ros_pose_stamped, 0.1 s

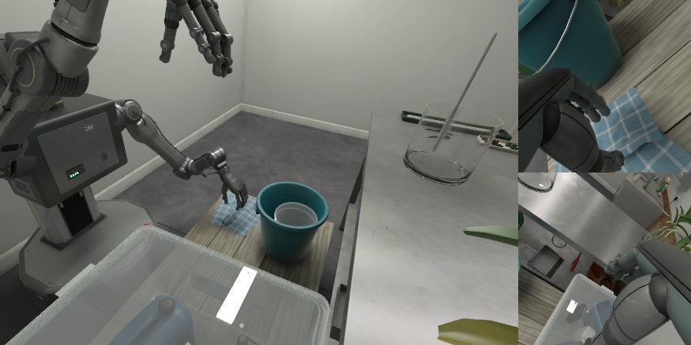R 703 -93 842, 0 0 -100, 100 0 0, 114, tips 18 -13 147, 25 124 148, 5 125 149, -15 125 145, -33 123 122. L 583 334 106, 0 -1 -100, -99 16 0, 54, tips 18 -20 148, 25 -91 149, 5 -91 149, -15 -92 145, -33 -94 130. Camera 1016 -545 950, -28 79 -55, 92 38 8
right_pose: {position: {x: 0.7032, y: -0.0930, z: 0.8421}, orientation: {x: -0.707, y: -0.707, z: 0.002, w: 0.000}}
right_gripper: {position: 0.1142}
right_thumb: {thumb_x: 0.0177, thumb_y: -0.0127, thumb_z: 0.1470}
right_index: {index_x: 0.0251, index_y: 0.1241, index_z: 0.1484}
right_middle: {middle_x: 0.0047, middle_y: 0.1246, middle_z: 0.1491}
right_ring: {ring_x: -0.0149, ring_y: 0.1251, ring_z: 0.1447}
right_little: {little_x: -0.0334, little_y: 0.1230, little_z: 0.1224}
left_pose: {position: {x: 0.5834, y: 0.3344, z: 0.1061}, orientation: {x: 0.649, y: -0.761, z: 0.002, w: 0.002}}
left_gripper: {position: 0.0538}
left_thumb: {thumb_x: 0.0177, thumb_y: -0.0197, thumb_z: 0.1485}
left_index: {index_x: 0.0249, index_y: -0.0913, index_z: 0.1493}
left_middle: {middle_x: 0.0045, middle_y: -0.0914, middle_z: 0.1490}
left_ring: {ring_x: -0.0150, ring_y: -0.0923, ring_z: 0.1448}
left_little: {little_x: -0.0326, little_y: -0.0942, little_z: 0.1304}

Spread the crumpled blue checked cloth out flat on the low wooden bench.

right_pose: {position: {x: 0.7034, y: -0.0929, z: 0.8421}, orientation: {x: -0.707, y: -0.707, z: 0.002, w: 0.000}}
left_pose: {position: {x: 0.5724, y: 0.2993, z: 0.0594}, orientation: {x: 0.699, y: -0.715, z: -0.001, w: -0.001}}
left_thumb: {thumb_x: 0.0178, thumb_y: -0.0202, thumb_z: 0.1485}
left_index: {index_x: 0.0249, index_y: -0.0906, index_z: 0.1493}
left_middle: {middle_x: 0.0046, middle_y: -0.0908, middle_z: 0.1489}
left_ring: {ring_x: -0.0150, ring_y: -0.0917, ring_z: 0.1448}
left_little: {little_x: -0.0326, little_y: -0.0936, little_z: 0.1303}
